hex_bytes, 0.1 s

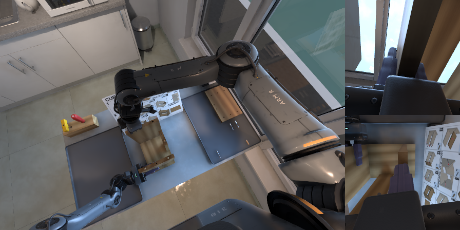R -183 633 156, -23 96 -14, -55 -1 83, 0. L -90 841 3, 91 -2 41, -41 0 91, 20. Base. Camera 969, 0 94 33, 100 0 0

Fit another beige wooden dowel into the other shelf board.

7FE7EE7E7800800800FFF800800800800800800FFF800800800
